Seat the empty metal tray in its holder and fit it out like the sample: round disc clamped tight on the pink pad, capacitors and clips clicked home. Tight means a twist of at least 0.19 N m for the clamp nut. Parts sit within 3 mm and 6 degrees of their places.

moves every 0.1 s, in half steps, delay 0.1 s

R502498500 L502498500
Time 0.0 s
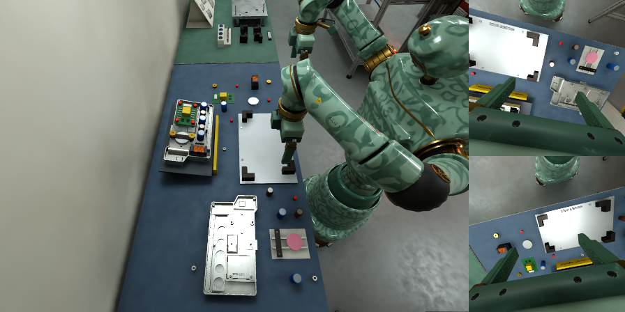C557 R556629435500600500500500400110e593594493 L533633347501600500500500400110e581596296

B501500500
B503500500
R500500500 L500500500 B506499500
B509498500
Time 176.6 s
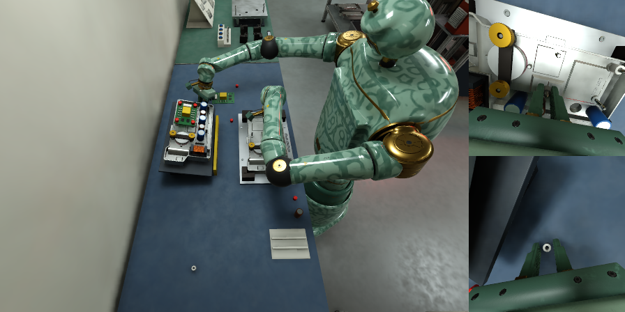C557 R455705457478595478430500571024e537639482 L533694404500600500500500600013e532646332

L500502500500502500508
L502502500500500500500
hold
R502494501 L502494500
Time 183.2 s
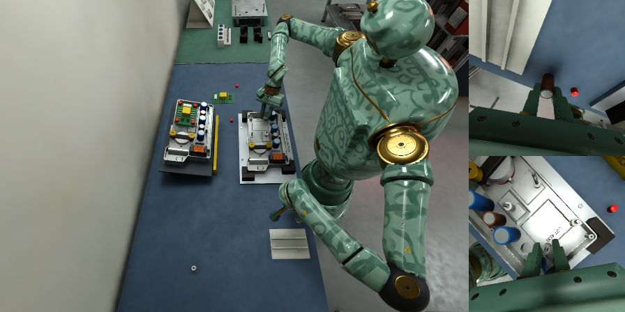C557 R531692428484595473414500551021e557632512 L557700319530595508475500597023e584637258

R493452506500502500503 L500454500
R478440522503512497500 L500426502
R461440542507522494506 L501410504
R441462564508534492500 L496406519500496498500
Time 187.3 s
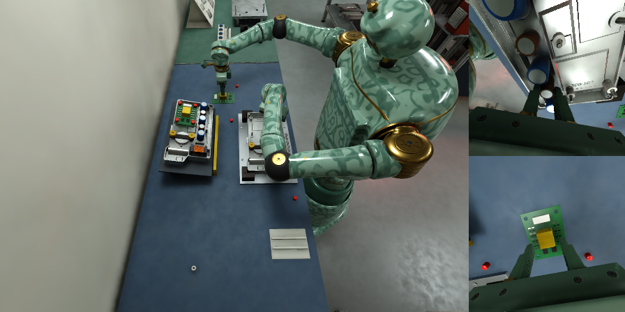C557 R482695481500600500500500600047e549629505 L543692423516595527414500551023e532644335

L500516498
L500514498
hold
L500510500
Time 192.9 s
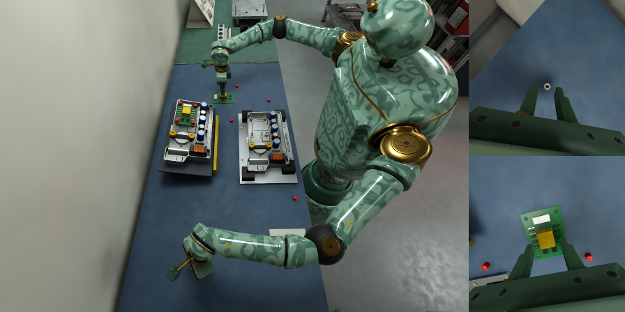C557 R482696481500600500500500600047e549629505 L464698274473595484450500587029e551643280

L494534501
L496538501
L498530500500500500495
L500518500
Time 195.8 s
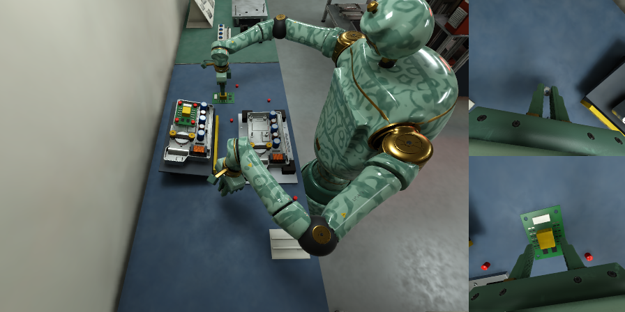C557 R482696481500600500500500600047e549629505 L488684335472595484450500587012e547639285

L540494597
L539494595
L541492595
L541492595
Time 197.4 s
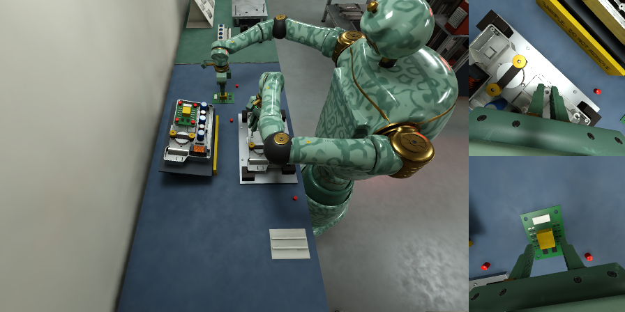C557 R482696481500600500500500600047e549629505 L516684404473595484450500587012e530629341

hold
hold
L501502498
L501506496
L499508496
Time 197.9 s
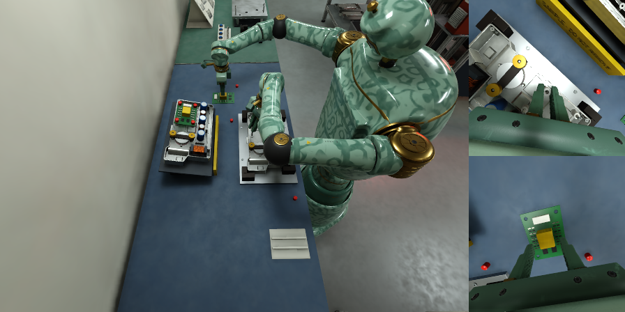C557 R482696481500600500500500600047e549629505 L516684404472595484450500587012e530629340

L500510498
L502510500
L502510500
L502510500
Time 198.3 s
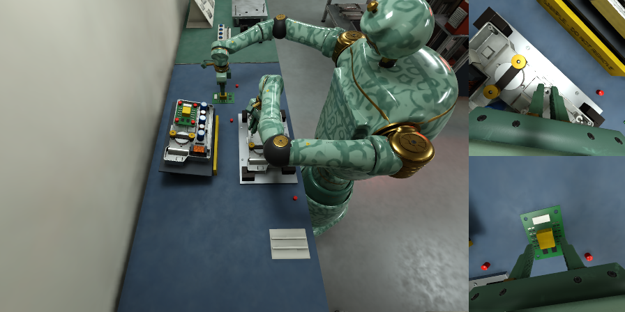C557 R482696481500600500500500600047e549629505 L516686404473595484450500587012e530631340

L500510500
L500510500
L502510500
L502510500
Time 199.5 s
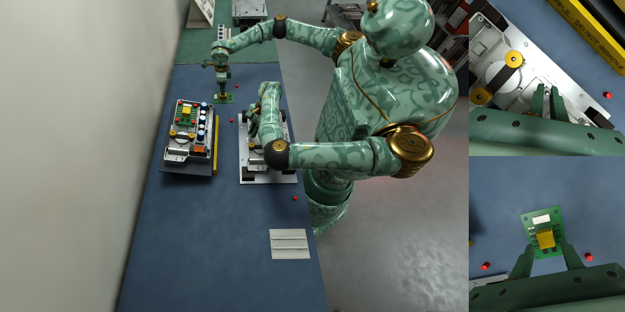C557 R482696481500600500500500600047e549629505 L516693404472595484450500587012e530636340

R500520498
R499538496
R499540496
R500532498500500500495
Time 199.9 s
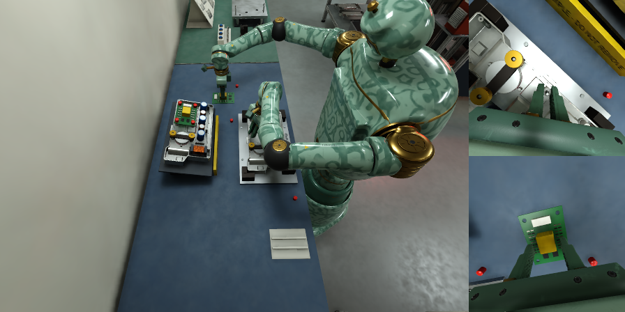C557 R482701481500600500500500600047e549631504 L516693404473595484450500587012e530636340

R502522500
R502510500500500502478 L500502500500500500515
L500502500500500500509
R500502500
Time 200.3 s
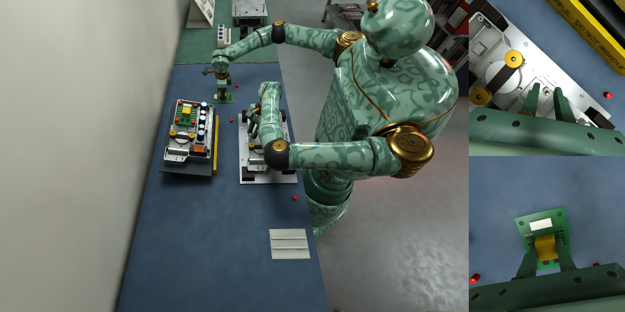C557 R482705481500600500500500600031e549634503 L516693404473595484450500587027e530636340

hold
R500498500 L502494500
R500480500 L502476500
R500454500 L505454495
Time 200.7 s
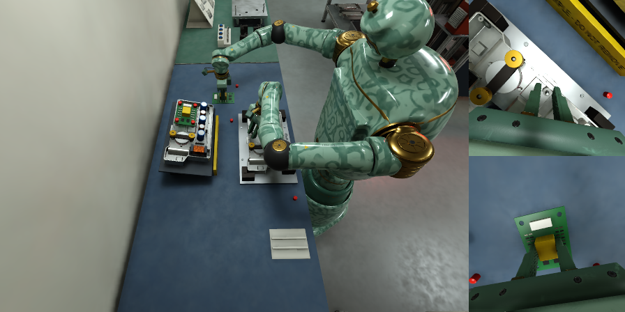C557 R482705481500600500500500600031e548634503 L516693404473595484450500587021e530636340

R503426497 L518442473502502493500e494466465
R506410490500504498500 L531444451507504488503e494470440
R517420469501520498500 L543466430510508483500e499486412
R535440448501538498500 L550490418509510479500e508506397
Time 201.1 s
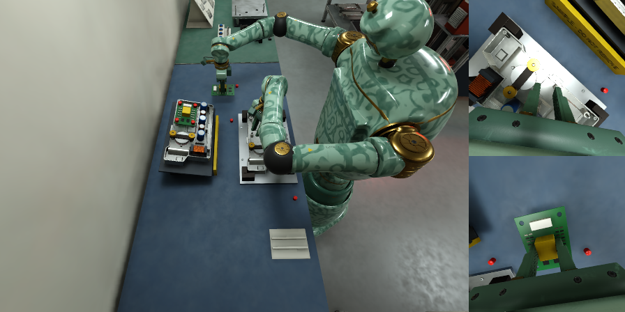C557 R483689479500600500503500600031e550627505 L521681396477597489453499588024e529629333

R547464429500550500500 L555500411509510477500e517518391
R554480417498558500500 L558502410508510475500e526522393
R557490412500562498500 L557502410508510475500
R559490412499562496500 L554502409510510475504
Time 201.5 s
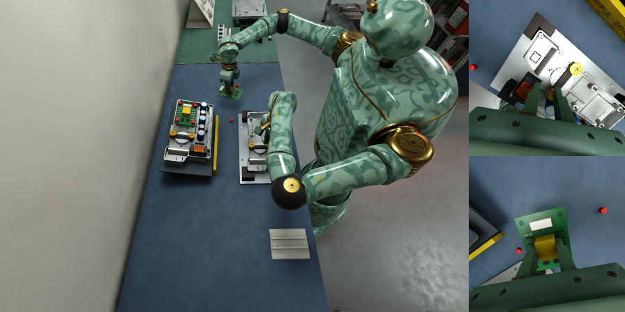C557 R492682466499600500536500593031e551624507 L531681380491599496459499591024e533632309

R559490412500562498500 L554500409508510475500
R560488409500562498500 L556500406508510475505
R559490412500560498500 L556500408508510473500
R559490412500562498500 L556502408506510474500
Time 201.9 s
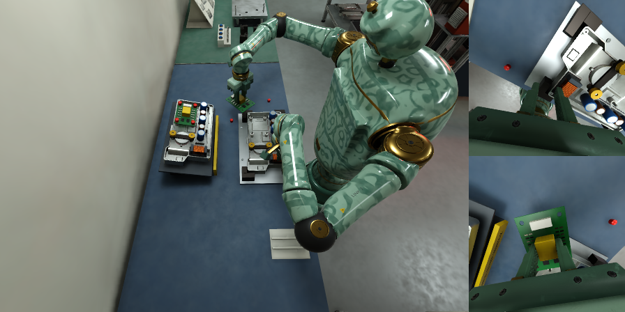C557 R504680447500600501574500567031e548626504 L542681360508600504466499594029e545635286

R559490412500562498500 L557506412506510474500
R557490412500560500500 L556518418507510476500
R553492419500560500500 L543546438504508483500
R547498431500556498500 L527572460
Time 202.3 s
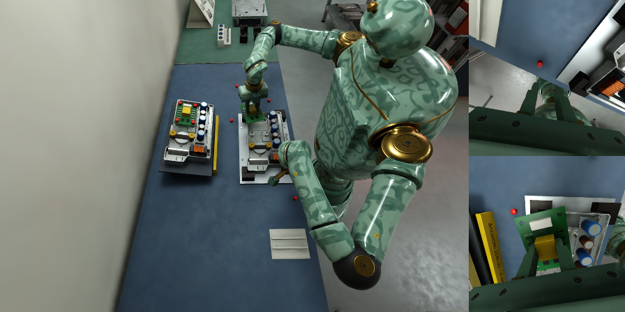C557 R518678425499600501598501520031e541630494 L555684339528596509473499596029e563636268

R532514455500534498500 L512570483
R517528477 L505552495
R506520490 L502528500
R503506497
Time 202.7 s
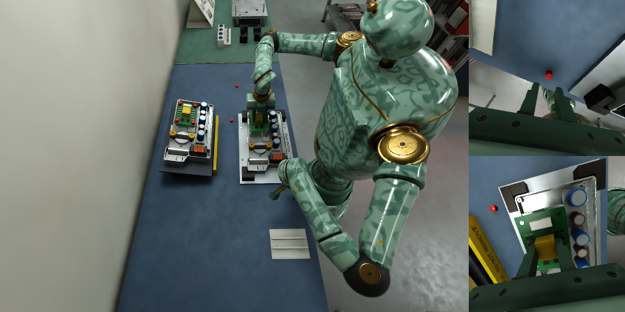C557 R523682417500600501600500499031e538635487 L558697336530595508474500597029e571643265

L500500500
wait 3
R500500502
hold
hold
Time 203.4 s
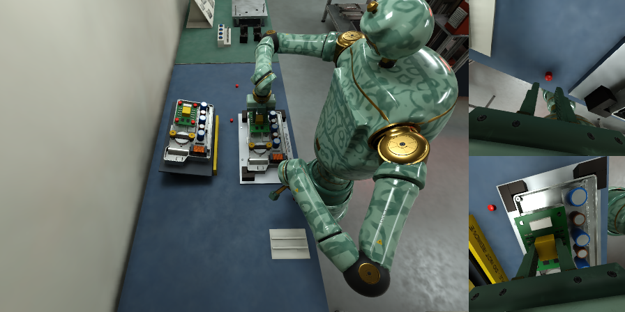C557 R524682417500600500600500500031e538636486 L558698336530595508474500597029e571643265

R500498500
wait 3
R502502500498502500500
R504506499
R502508501
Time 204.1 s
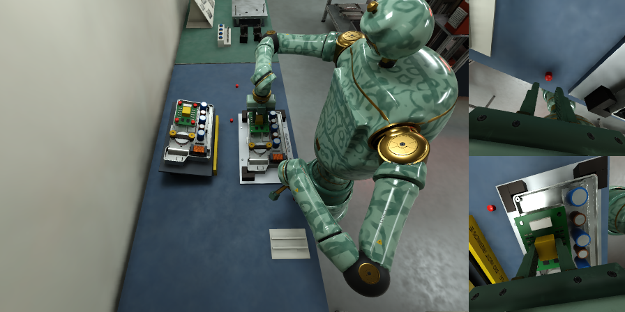C557 R524683417500600500600500499031e538636487 L558698336530595508474500597029e571643265

R500510502
R502512500
R502510500
R502510500
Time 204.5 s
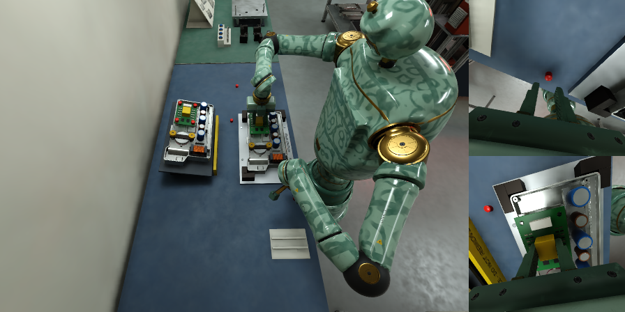C557 R524685417500600500600500499031e538638487 L558698336530595508474500597029e571643265

R500510500
R500508500
R500506500
hold
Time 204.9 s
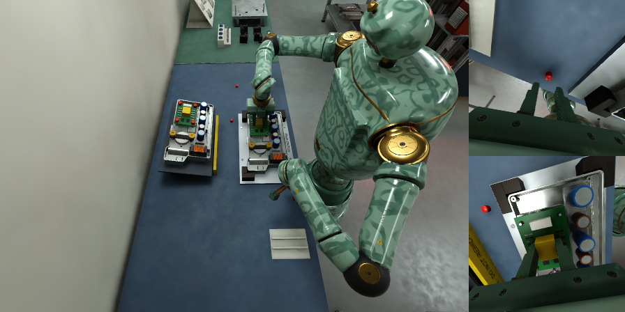C557 R524687417500600500600500499031e538639487 L558698336530595508474500597029e571643265

hold
L498518500
L496536499
L498538499
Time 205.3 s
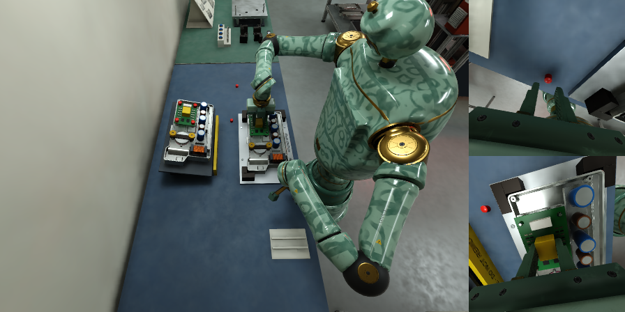C557 R524688417500600500600500499031e539640487 L557700336530595508474500597029e571644265

L500532500500500500496
L500520502
L500510502
hold
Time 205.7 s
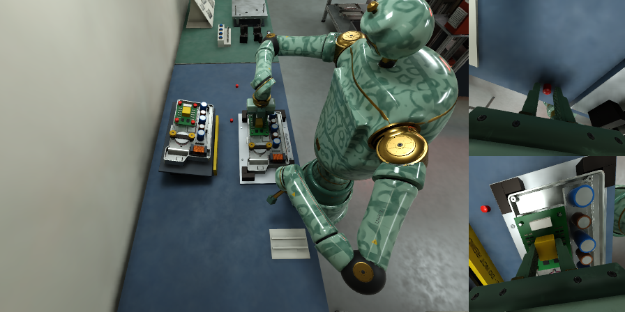C557 R524688417500600500600500499031e539640487 L557707336530595508474500597025e572648266

hold
R500500500500500500514 L502498500500500500481
R500500500500500500508
L500500500
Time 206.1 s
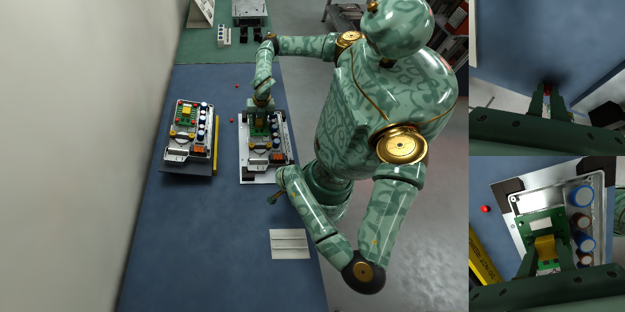C557 R524688417500600500600500499031e539639487 L557707336530595508474500597013e572648266

R502500500
hold
hold
R500496502 L500496500
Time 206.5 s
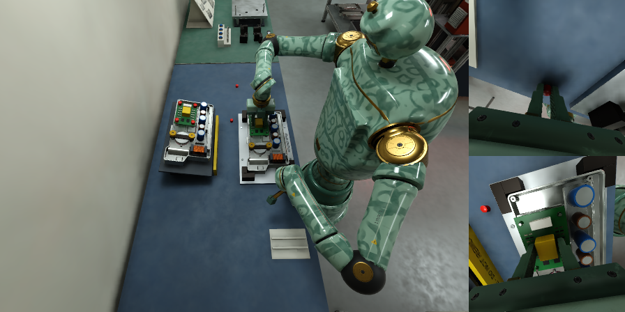C557 R524688417500600500600500499039e539640487 L557707336530595508474500597014e572648266

R497476503 L500478500
R488454509500500500497 L502458500
R461454528 L502434501
R434466549500500500497 L499416506
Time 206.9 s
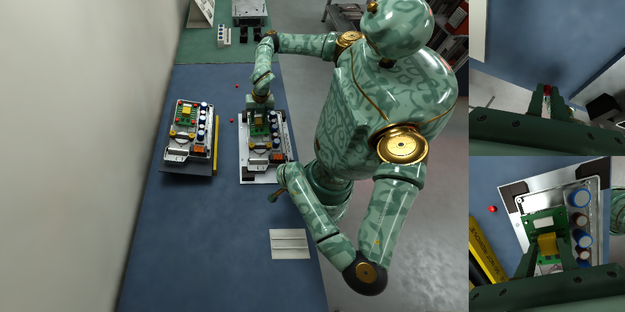C557 R522681418500600500600500499037e538636487 L557700335530595508474500597014e571645266

R411484565 L490416525
R391506576501502506494 L479426550
R405520568 L472452573
R421526558 L473474585
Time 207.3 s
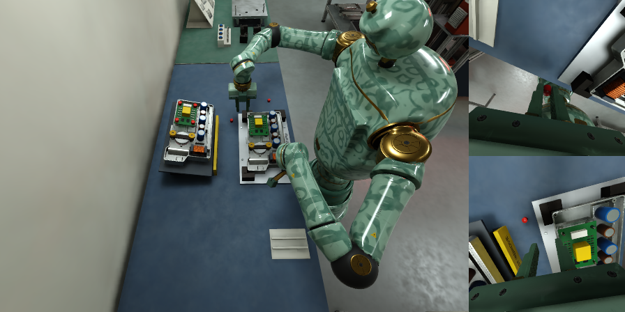C557 R504679431502600499600498499031e540631492 L554684343530595508474500597014e563638268

R450554539 L471486593e419510581
R474584521 L468492596
R491582506 L468496596
R500560500 L469494594
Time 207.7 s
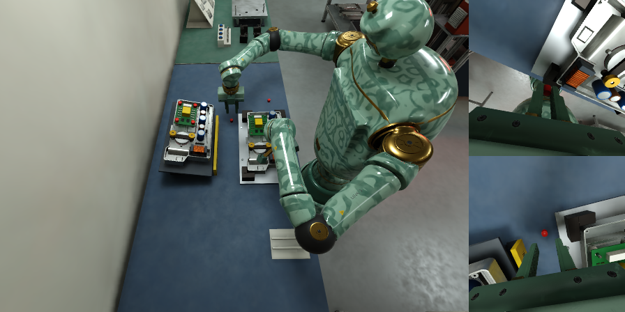C557 R494690438501600499600499499031e541636493 L548681360531595507475501597014e546638286

R502532500 L469494594
R502510500500500502500 L468496596
L468496596
L467494594
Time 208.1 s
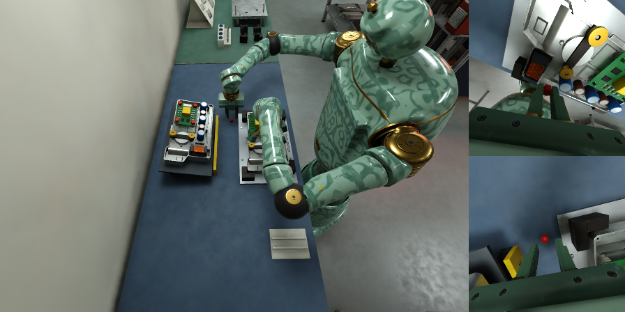C557 R494698438500600500600500499031e542640492 L540680383531595507475501597014e535637306

L469496592e483504591
R502500500 L471502585
L481518558
L491530529
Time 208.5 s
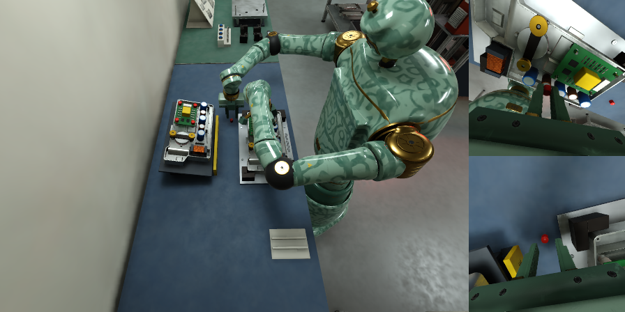C557 R494698438500600500600500499031e542640492 L534679400531595507475501597014e530637326

R502498500 L497522511
L501508504
hold
hold
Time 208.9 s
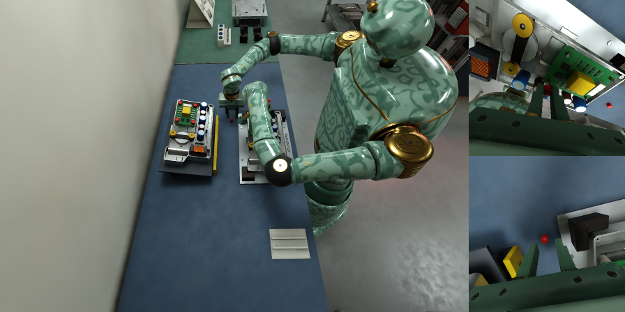C557 R494698438500600500600500499031e542640492 L533684404530595508474500597014e531640329

hold
L500502500
L500506500
L500508500
L502510500
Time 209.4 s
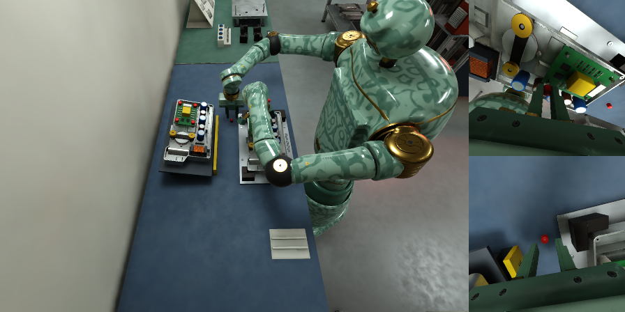C557 R494698438500600500600500499031e542640492 L533684404530595508474500597014e531641329

L502510500
L502510500
L500510500
L500510500
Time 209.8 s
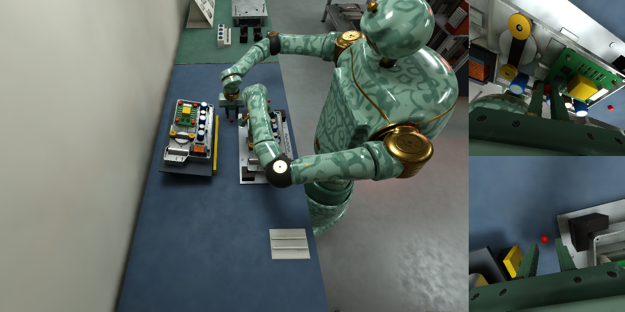C557 R494698438500600500600500499031e542640492 L533687404531595508474500597014e531642329

L500510500
L500510500
L502510500
L500510500
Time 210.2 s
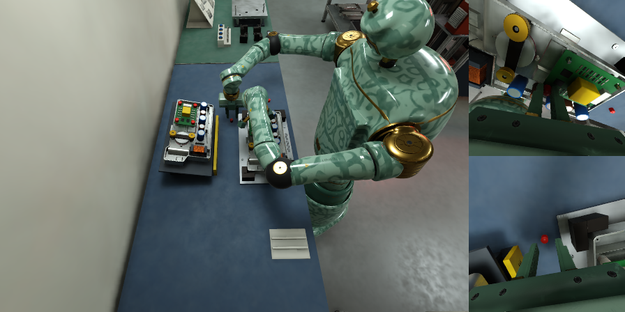C557 R494698438500600500600500499031e542640492 L533689404531595508474500597014e532644329

L500512500
hold
L500508498
L500502498
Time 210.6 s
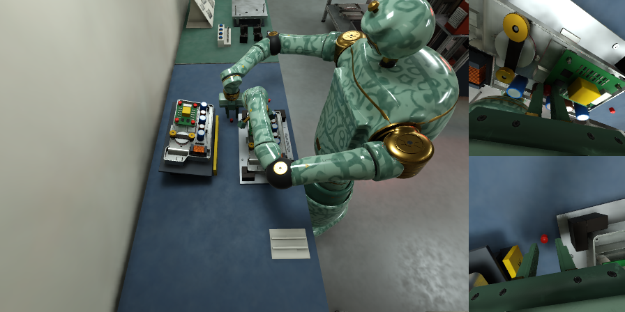C557 R494698438500600500600500499031e542640492 L533689404531595508474500597014e532644329

L500500500
hold
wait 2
R496514501
R493530504
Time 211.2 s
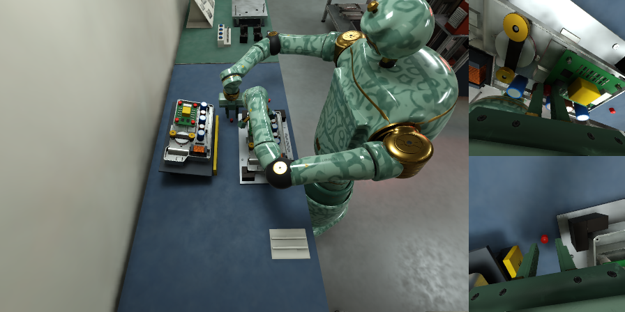C557 R494698438500600500600500499031e542640492 L533689404531595508474500597014e532644329

R497532503
R499526502500500500494
R500516500
R500508500500500502481 L500500500500500500514
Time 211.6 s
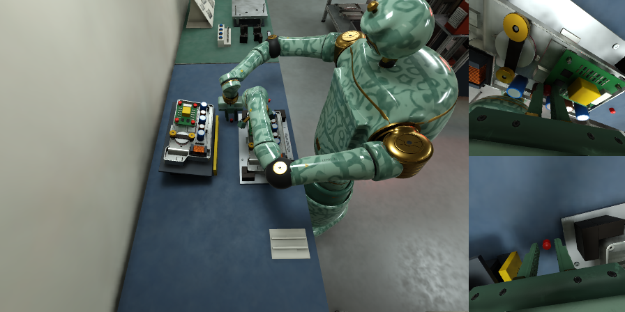C557 R493705439500600500600500499025e542643491 L533689404531595508474500597014e532644329

R500504500 L500500500500500500508
R500502500500500500500
hold
hold
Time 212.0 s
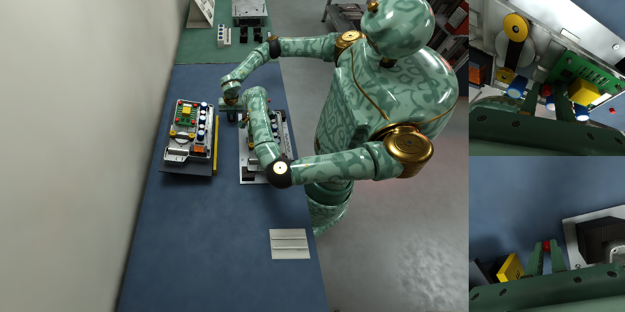C557 R493705439500600500600500499014e542644491 L533689404531595508474500597028e532644330

hold
hold
hold
R500498500 L500496498
R500480500 L501478496
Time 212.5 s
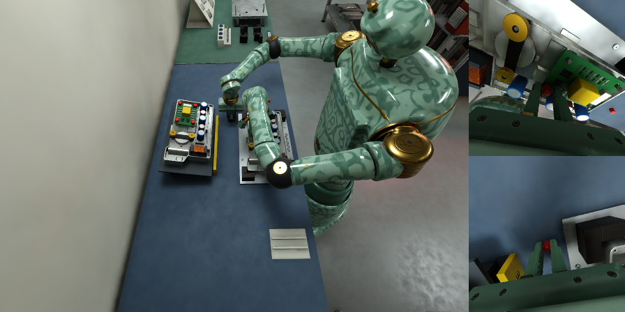C557 R493705439500600500600500499014e542644491 L533689404531595508474500597022e532644330

R502458500500498500500 L501458487
R513440495500488500500 L496452460499500504500
R522434490500476500500 L493458428498500509500
R532444486500460500500 L492474407497500511500
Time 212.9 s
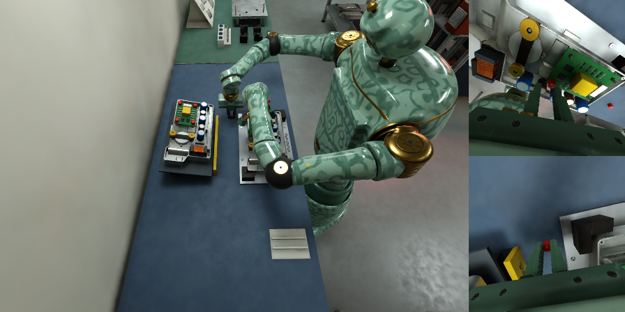C557 R494698438499600500600501503014e542640492 L532682400529595508474500597022e531638325

R539458482500446498500 L490484400497500511500e518490411
R545466481500440498500 L492490399496500509500
R547466481500438500500 L492490397496500509500
R549466480500438500500 L492490397497502511500
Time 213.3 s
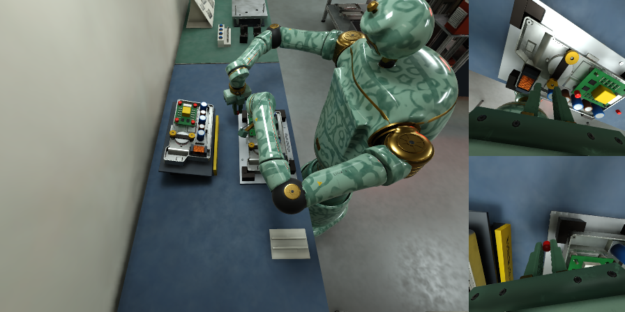C557 R502688435500600500592500539014e542633495 L530678379521598506474499597022e534635306

R549468480500438498500 L492490397497500511500
R543472481500440498500 L491490395495500512500
R536482485500446500500 L489490396495500512500
R526502490500466500500 L490490398496500509500
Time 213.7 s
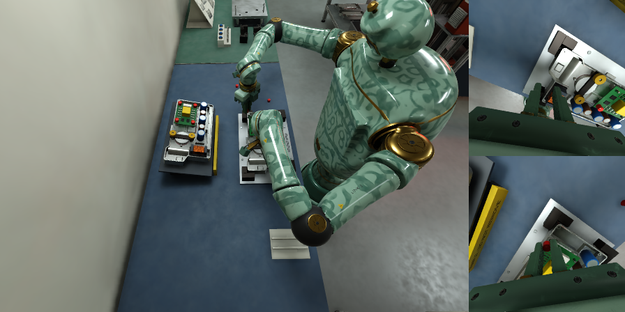C557 R512681431500600500564500577014e542627496 L528676357512599504474499597022e544632286

R517518494500486498500 L490490398496500509500
R507516496 L490492400495500512500
L492496405495500512500
R502500500 L494514433496500507500e549516465
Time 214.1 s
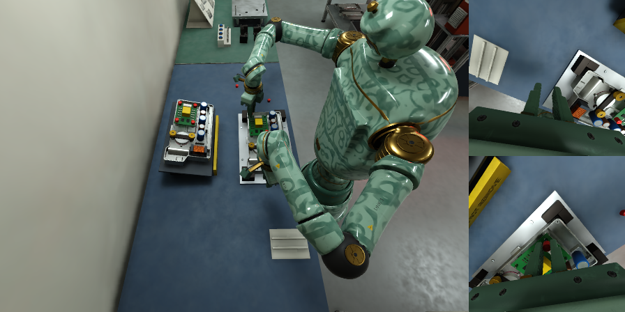C557 R516683429500600500550500586014e542628496 L526674335503600502474499597022e558631271

L498528466
L499522488
hold
L502500500
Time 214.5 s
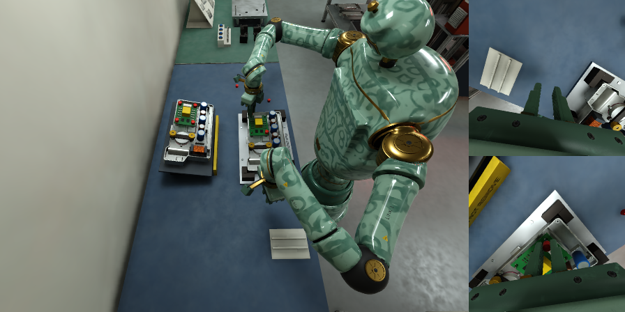C557 R516683429500600500551500586014e542628496 L525677325500600500474500597022e566634266

hold
hold
R500502500
R498506500
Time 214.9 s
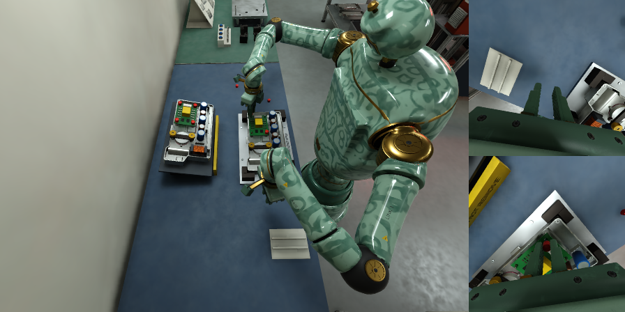C557 R516683429500600500551500586014e542628496 L525677325500600500474500597022e566634266

R500508500
R502510500
R502510500
R500510500
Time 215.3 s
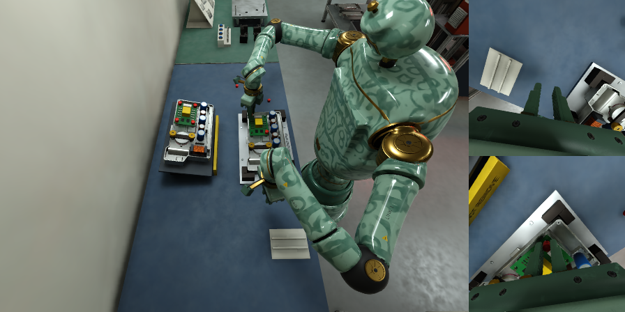C557 R516685429500600500551500586014e542629496 L525677325500600500474500597022e566634266

R500512500
R502512500
R502508500500500502500
R502508500
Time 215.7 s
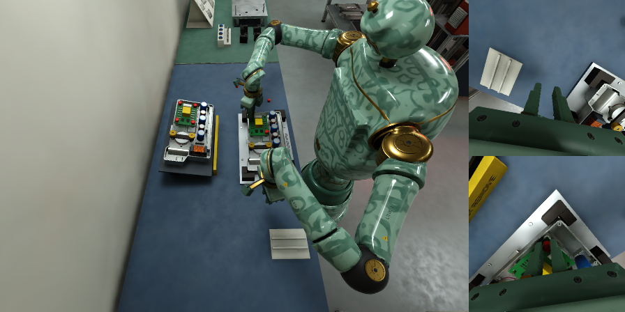C557 R516687429500600500551500586014e542630495 L525677325500600500474500597022e566634266

R502512500
R502514500
hold
R502510500
R502506500
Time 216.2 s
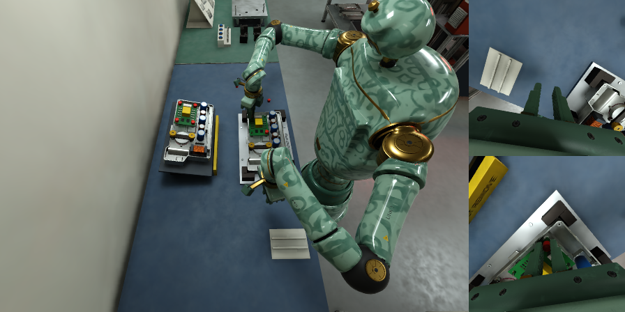C557 R516687429499600500551500586014e542630495 L525677325500600500474500597022e566634266

R502502500
hold
hold
R500500500
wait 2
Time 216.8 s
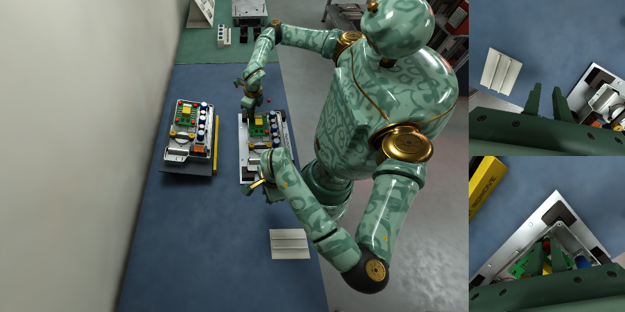C557 R516687429500600500551500586014e542630495 L525677325500600500474500597022e566634266

hold
R500500500500500500514
R502500500500500500508
hold
R500498500
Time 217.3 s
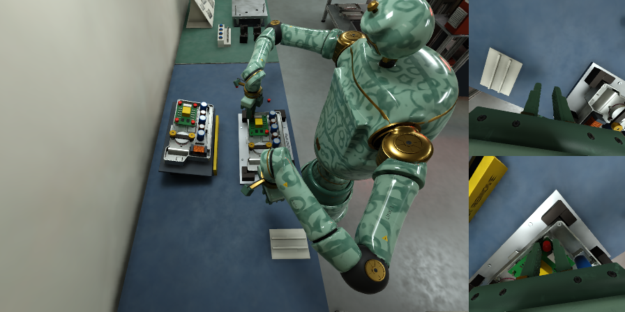C557 R516688429500600500551500586022e542630495 L525677325500600500474500597022e566634266

R500494502
R506476507
R515462521
R533470550500500500503
